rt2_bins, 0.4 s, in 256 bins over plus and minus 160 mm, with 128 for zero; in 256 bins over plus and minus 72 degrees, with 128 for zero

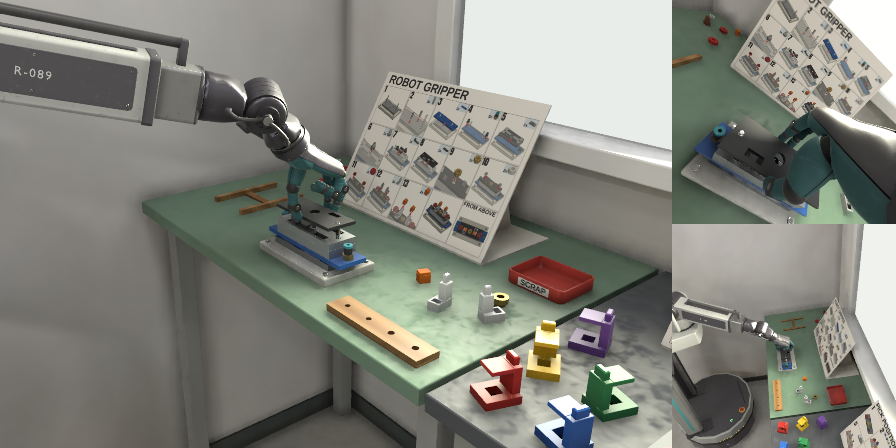R 571 -312 95, 0 3 -100, 95 -32 -1, 52, tips 16 13 123, 24 79 123, 5 80 123, -8 29 64, -17 31 56. Base. Camera -331 -993 529, 76 53 -38, 58 -82 0

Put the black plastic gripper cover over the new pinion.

0 129 128 113 128 128 128 154 128 128 128 128 128 128 128 128 128 128 128 128 128 128 128 128 128 128
